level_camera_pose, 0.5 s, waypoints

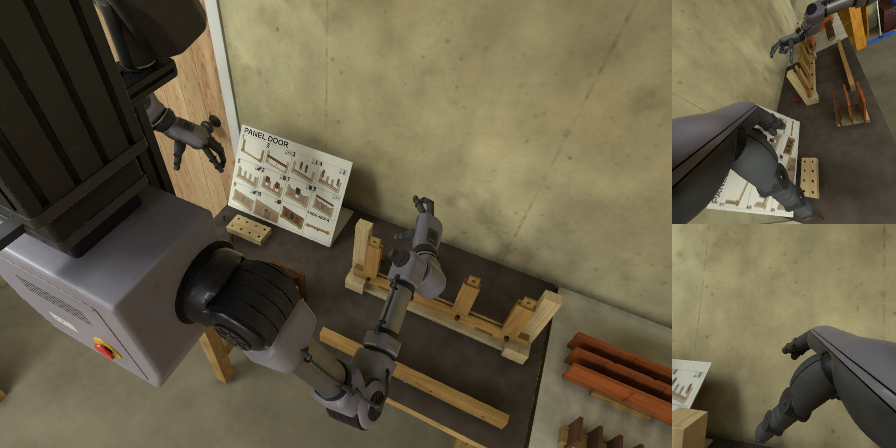R 218 854 788, -25 55 80, 48 -65 59, 96, tips 15 -12 123, 26 105 125, 5 107 125, -11 40 66, -27 37 59. L -350 767 888, -1 100 0, -100 -1 -6, 96, tips 15 12 123, 26 -105 124, 5 -106 125, -16 -106 122, -40 -102 103. Base. Camera 1141, 2 74 67, 100 -2 0
R554714447475555580548435559096t500500500i500500500m500500500r500500500l500500500 L412692472499600500400499494096t500500500i500500500m500500500r500500500l500500500 B500500500

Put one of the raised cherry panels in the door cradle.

R553715444477560577547438563094t500504501i499495501m500494500l499500499
